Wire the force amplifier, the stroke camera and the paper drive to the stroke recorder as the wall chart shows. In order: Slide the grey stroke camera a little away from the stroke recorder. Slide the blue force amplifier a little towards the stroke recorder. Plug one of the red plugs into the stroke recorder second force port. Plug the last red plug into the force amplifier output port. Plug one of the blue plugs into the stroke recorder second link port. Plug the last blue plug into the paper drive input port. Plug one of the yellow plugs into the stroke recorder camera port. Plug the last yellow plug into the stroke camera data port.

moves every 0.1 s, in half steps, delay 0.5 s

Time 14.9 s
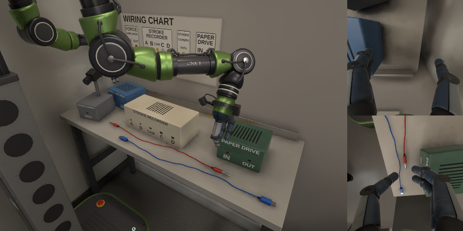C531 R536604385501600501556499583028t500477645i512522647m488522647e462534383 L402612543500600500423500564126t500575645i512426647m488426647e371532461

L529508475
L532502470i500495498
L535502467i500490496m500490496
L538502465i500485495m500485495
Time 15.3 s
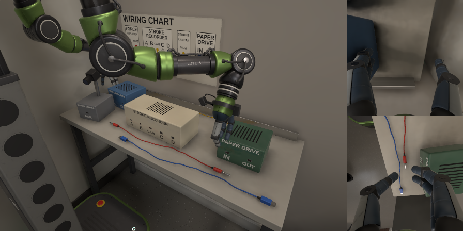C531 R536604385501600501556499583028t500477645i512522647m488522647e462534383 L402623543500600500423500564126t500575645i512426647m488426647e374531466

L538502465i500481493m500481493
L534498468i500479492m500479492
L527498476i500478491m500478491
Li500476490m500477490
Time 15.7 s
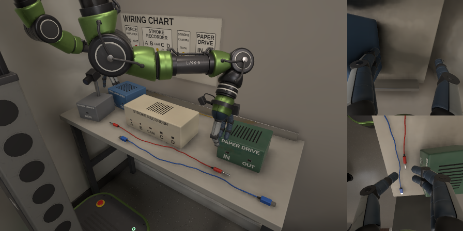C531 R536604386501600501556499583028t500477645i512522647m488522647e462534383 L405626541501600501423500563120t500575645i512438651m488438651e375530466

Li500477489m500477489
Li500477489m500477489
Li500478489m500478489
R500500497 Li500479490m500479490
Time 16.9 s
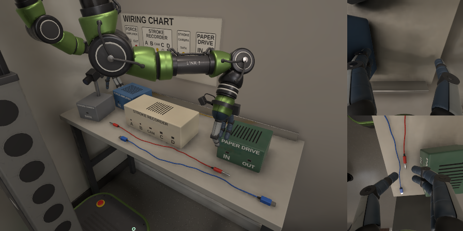C531 R536604385501600501556499583028t500477645i512522647m488522647e462534383 L411627536499600501423499564126t500575645i512423645m488423645e377531464

R500558497 L492482506i500491496m500491496
R500570497 L487462510i500493496m500493496
R499574498 L485430510i500497498m500497498
R499574498500502500500 L488394507i500500499m500500499
R496560498 L491370502t500492500i500517504m500517504
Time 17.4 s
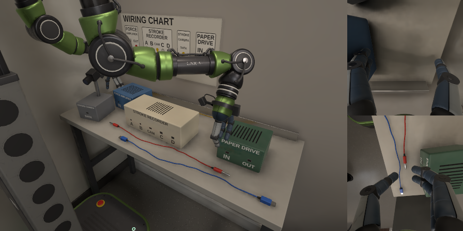C531 R536605385501600500556499583028t500477645i512522647m488522647e462534383 L411627536499600501423499564126t500575645i512421645m488421644e377531464

R496538498 L495358497499496498500t500488500i500521505m500522505
R497516500500500500500 L500370484499486498500t500489500i500520504m500520504
L504398466498472501500t500489500i500516502m500516502
L510430451498460501500t500489500i500513501m500514501
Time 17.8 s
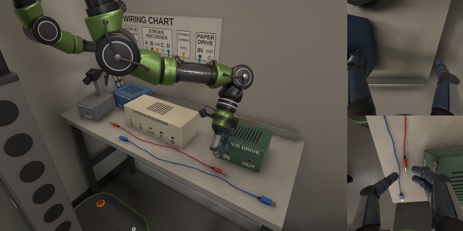C531 R537616385500600500557500582028t500477645i512522647m488522647e465533383 L409620538500600501423500564126t500575645i512415641m488415641e375531463

R499498498 L511458443498454501500t500489500i500512500m500512500
L514476440499450498500t500489500i500511500m500511500
L517488444499450498500t500489500i500511500m500511500
L527496453502452493500t500489500i500512500m500512500
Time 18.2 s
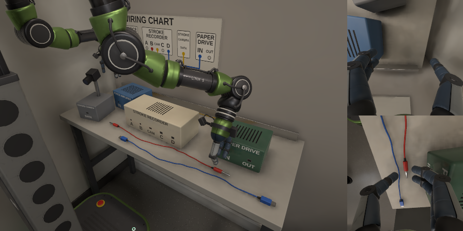C531 R536623385500600500558500582028t500477645i512522647m488522647e469532384 L409598537501600501420500560109t500563646i512437646m488437646e371533457

L541500468509456485500t500489500i500512500m500512500
L552504479514460479500t500489500i500512500m500512500
L555506482516460475500t500488500i500512500m500512500
L555506482515460473500t500488500i500512500m500512500
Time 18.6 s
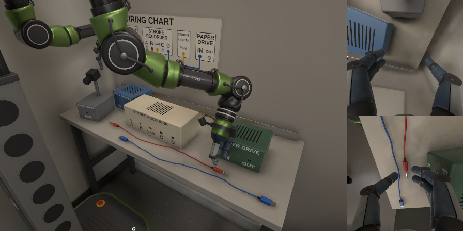C531 R536623385500600500558500582028t500477645i512522647m488522647e469532384 L411592529501600501409500541084t500551646i512450647m488450647e370533455

L552504479511460471500t500497500i500501500m500501500
L550504476508458471500t500490497i500508498m500508498
L545502473503458472500t500495500i500504500m500504500
L541502471500456474500t500495500i500505500m500505500
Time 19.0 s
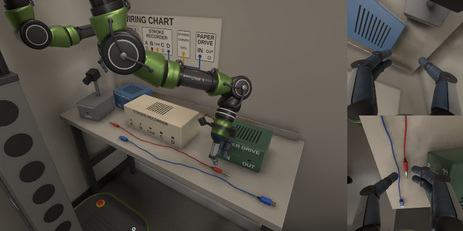C531 R536623385500600500558500582028t500477645i512522647m488522647e469532384 L418592523508599508401507514054t500536646i512465647m488466647e371533454

L538502467497456474500t500497500i500503500m500502500
L534502466496456475500t500485495i500512497m500512497
L532500462493456478500t500501500i500501500m500501500
L526500459490456480500t500504501
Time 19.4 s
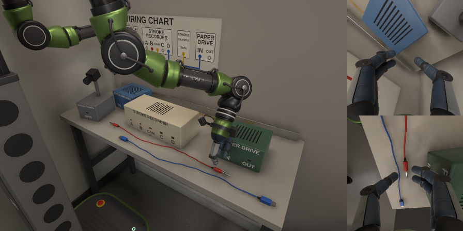C531 R536623385500600500558500582028t500477645i512522647m488522647e469532384 L428593519520596517403522491035t500526645i512474646m488474646e370533453

L522502454486454483500
L518506448483454485500
L514508440480454488500
L508512430478456492500
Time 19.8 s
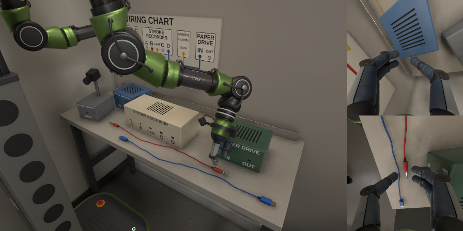C531 R536623385500600500558500582028t500477645i512522647m488522647e469532384 L434593514529593523412535467017t500516643i512482645m488482645e369534451

L500520419476458499500
L491530405474462505500
L481544392471468512500
L472558387474478518500
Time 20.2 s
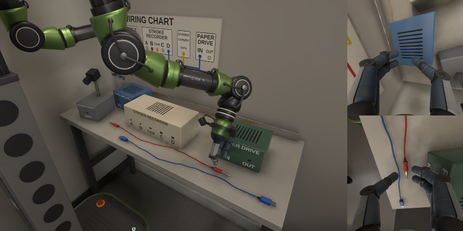C531 R536623385500600500558500582028t500477645i512522647m488522647e469532384 L439594507531592524428539443028t500523645i512478646m488479646e367534449

L464570386476492524500
L458576388478504527500
L452580390478510530500
L459578400481510528500
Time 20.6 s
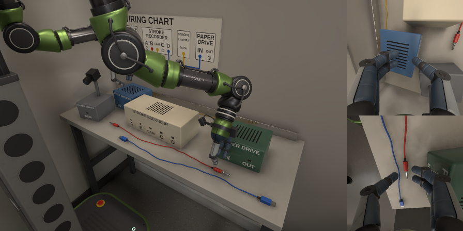C531 R536623385500600500558500582028t500477645i512522647m488522647e469532384 L439597493526595519444530423028t500523645i512478646m488478646e364534447

L476574417486508518500
L490556442
L496534470497502502500
L497514487
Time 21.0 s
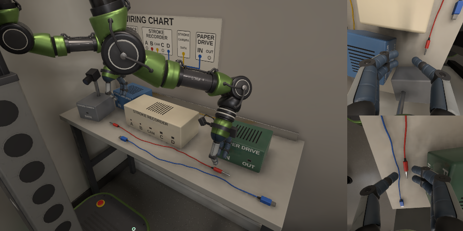C531 R536623385500600500558500582028t500477645i512522647m488522647e469532384 L433609474512599507445512417028t500523645i512478646m488478646e361534445

hold
hold
hold
R497518502 L502520499500498500500
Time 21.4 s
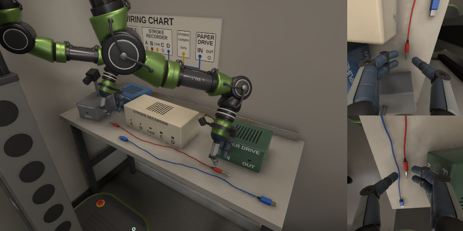C531 R536623385500600500558500582028t500477645i512522647m488522647e469532384 L429621461501600500441500419028t500523645i512478646m488478646e363534445

R495538504 L505542496501496502500
R495550504 L505556496501496502500
R497548502502502499500 L505556496
R498540501 L503546498500498500500
R497532500 L499536498
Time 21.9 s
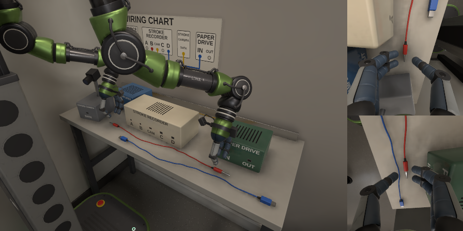C531 R536623385500600500558500582028t500477645i512522647m488522647e469532384 L428622460501600499441500419028t500523645i512478646m488478646e363534445

R497524500500500500500 L497528500
R496518498 L496522498
R497510500
hold
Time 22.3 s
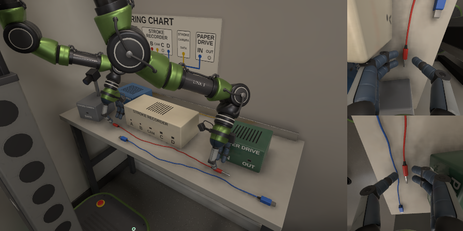C531 R536630385500600500558500582028t500477645i512522647m488522647e473532385 L429629459500600500442500418028t500523645i512478646m488478646e368534447

hold
R497500500 L497500500
hold
hold
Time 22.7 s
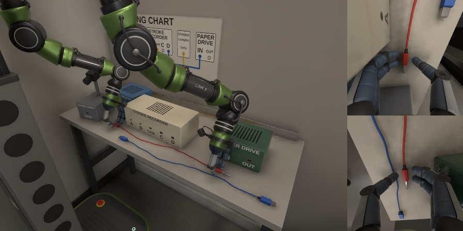C531 R536635385500600500558500581028t500477645i512522647m488522647e476531385 L429635459500600500443500418028t500523645i512478646m488478646e371534448

hold
hold
R498500501 L498500501
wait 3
R497504500 L498504501
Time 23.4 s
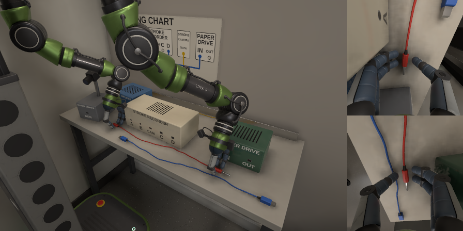C531 R536636386500600500558500581028t500477645i512522647m488522647e477530386 L429636459500600500443500418028t500523645i512478646m488478646e371534448

R497506500t500504500i500495500m500495500 L497506500t500497500i500504500m500504500
R497508500t500505500i500494500m500494500 L497506500t500496500
Lt500496500i500505500m500504500
R498506501t500499500i500494500m500494500 Lt500496500i500505500m500504500
Ri500494500m500494500 Lt500496500m500504500
Ri500494500m500494500 Lt500496500i500505500m500504500
Ri500494500m500494500 Lt500496500i500504500m500504500
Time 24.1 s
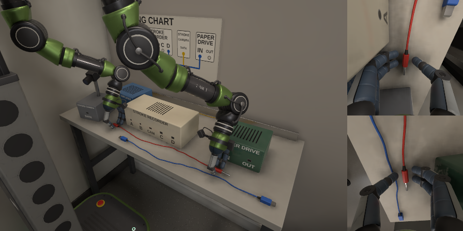C531 R536636386500600500558500581027t500477645i512521647m488521647e477530386 L430636459500600500443500418027t500523645i512479646m488479646e372533448

Ri500494500m500494500 Lt500496500i500504500m500504500
Rt500499501i500494500m500494500 Lt500496500i500505500m500504500
Ri500494499m500494499 Lt500501500i500500501m500499500
Ri500494499m500494499 Lt500489495i500508496m500508496
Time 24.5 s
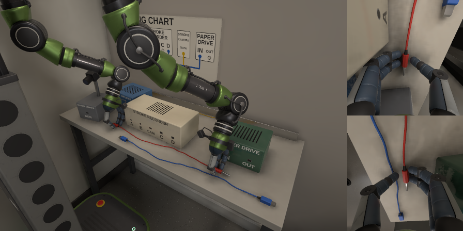C531 R536636385500600499558501581020t500478645i512515647m488515647e478530386 L429637459500600500443500418019t500519645i512483646m488483646e372533448

Rt500501500i500498499m500498499 Lt500478488i500517492m500517492
Rt500512496i500490495m500491495 Lt500470482i500523487m500523488
Rt500524490i500482490m500482490 L499502498t500472484i500522489
Rt500532484i500476486m500477486 Lt500474485i500523488m500523489
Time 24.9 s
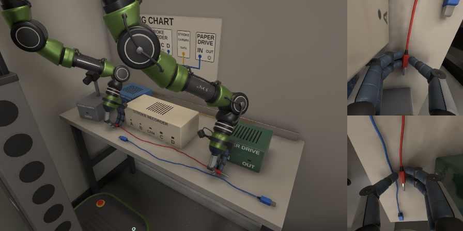C531 R536636386500600499558501581013t500477645i512507647m488507647e478530386 L430636460500600500443500418011t500515645i512488647m488487647e372533448

Ri500478487
Rt500529486
hold
hold
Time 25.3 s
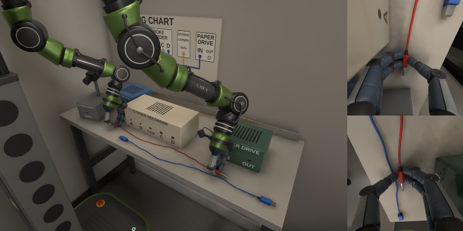C531 R536636386499600499558501581009t500477645i512504646m488503646e478530386 L430637460500600500443500418007t500513643i512489646m488488646e372533449

R488482507502492499500 L491484495500510500500
R473458514502482499500 L481466489500520500500
R453426522502472499500t500524489i500481489m500481489 L471442482500532500500
R438406528502464499500t500513495i500489494m500487493 L465426479502542499500
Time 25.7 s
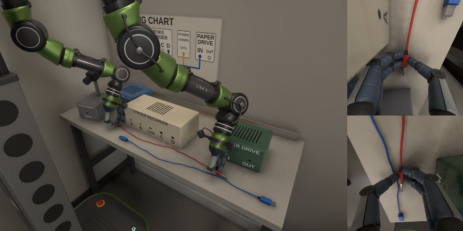C531 R536637386499600499558501581005t500480643i512502645m488502645e478530386 L430637460500600500443500418006t500512643i512489646m488489645e372533449

R434390532502460499500i500488493m500487493 L473422478503546495500
R432388533500458500500t500491507i500506505m500505505 L482424481505544491500
R450418524500468500500t500494506i500509505m500509504 L493448488505530491500
Rt500496504i500509503 L498472494502516493500
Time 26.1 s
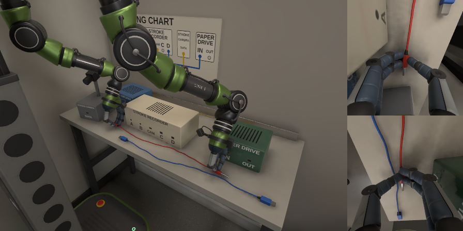C531 R535635386500600500556500583000t500486641i512497643m488500644e473531385 L429636459500600500441500419006t500512643i512489646m488489646e370534448

Rt500502501i500506501
Rt500504500 L502498499500502500500
Rt500504500 L500498500
Rt500504500
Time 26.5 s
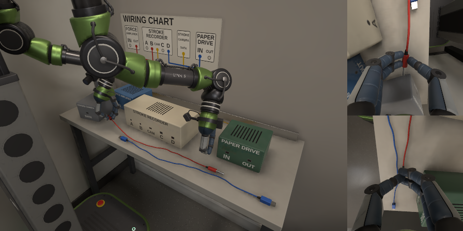C531 R525618392500600500536500593000t500491641i512495643m488496644e454534381 L424623456503600501422503437006t500512643i512489646m488489646e360534444

R496498498t500504500
R496500498500502500500t500495500i500509500m500509500 L497498500t500475486m500523488
R497506500500506500500t500486500i500517500m500517500 L498492507502500496500
R497512500500512500500t500485500i500516500m500517500 L497484515502498493500
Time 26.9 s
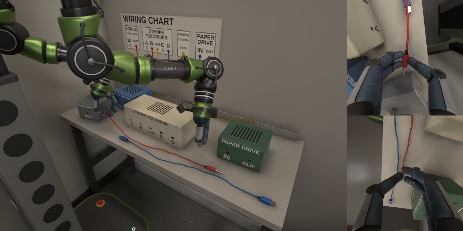C531 R522613394500600500529500596000t500489645i512504646m488504647e449534380 L424619455506600502418506443006t500512643i512489646m488489646e357534443

R497518500500518500500 L494476525503498490500
R496524498500522500500i500505500 L488472530504498489500
R496526498500526500500m500502500 L478474533
R493528498500526500500 L472480532
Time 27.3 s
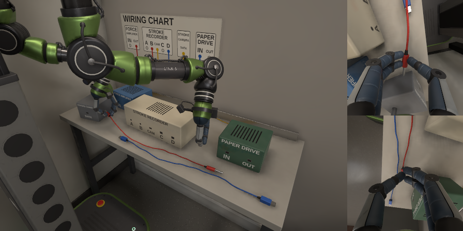C531 R522612393500600500529500596000t500492645i512506646m488505647e449534380 L424619455505600502418505443006t500512643i512489646m488489646e357534443

R493528498500526500500 L471486528
R494526499500524500500 L476490521
R496522498500522500500 L484494512
R496518498500518500500
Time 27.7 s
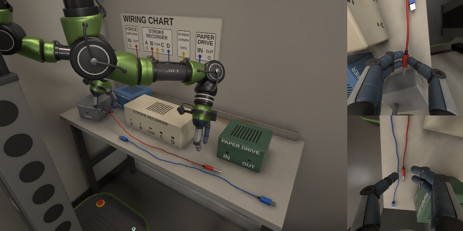C531 R521615394500600500537500593027t500477645i512521646m488521647e451534380 L424616459510599503419510442006t500512643i512489646m488489646e354534442

L496498501
hold
hold
hold
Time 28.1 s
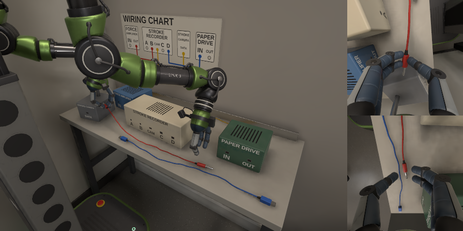C531 R521620393500600500550500586028t500477645i512522646m488522647e453534381 L420613464512599504419512442006t500512643i512489646m488489646e351534440

R500516500502492499500
R500532500502484499500
R500548500500478500500 Lt500475487i500524487
R503554500500476500500
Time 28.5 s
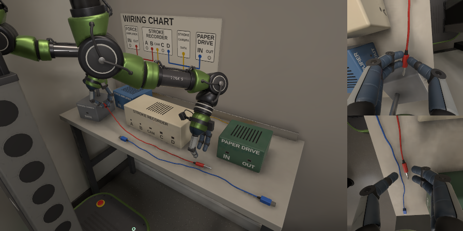C531 R520623393500600500557500582028t500477645i512522646m488522647e455534382 L419613465512599504419512442006t500512643i512489646m488489646e350534440

R502550503
R503540508
R507524515
R509510521
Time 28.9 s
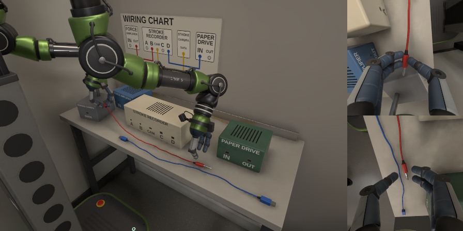C531 R520625393500600500554500584028t500477645i512522646m488522647e455534382 L419613465512599504419512442006t500512643i512489646m488489646e350534440

R510502525
R510500525
R507502515
R501504504
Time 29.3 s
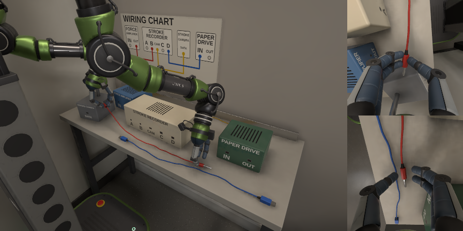C531 R521633394500600500545500589028t500477645i512522646m488522647e459534384 L419613465512599504419512442007t500512643i512489646m488489646e350534440

R498506494t500501500
R494506489
hold
hold
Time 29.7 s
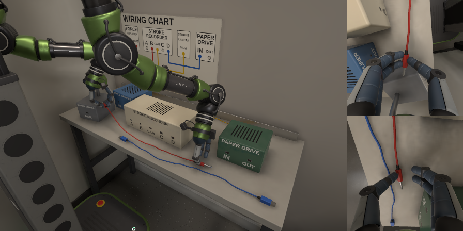C531 R523635398500600500545500589028t500476645i512522646m488522647e463533385 L419613465512599504419512442007t500512643i512489646m488489646e350534440

hold
hold
hold
hold
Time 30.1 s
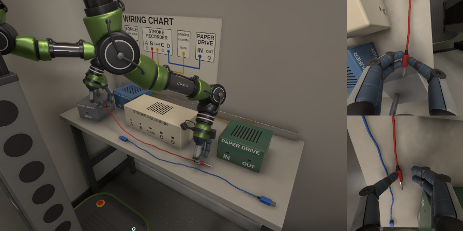C531 R523635398500600500545500589029t500476645i512522646m488522647e464533386 L419613465512599504419512442007t500512643i512489646m488489646e350534440

R498498497
hold
hold
Lt500476488m500524487
hold
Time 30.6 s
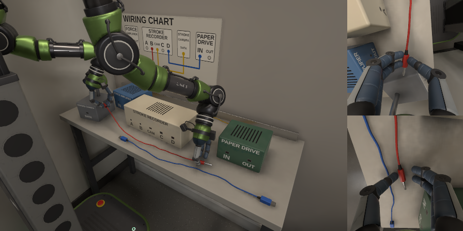C531 R523636397500600500545500589028t500477645i512522646m488522647e463533386 L419613465512599504419512442007t500512643i512489646m488489646e350534440

hold
R495498497500490500500
R491500495500484500500
R491502495500484500500
R495506497
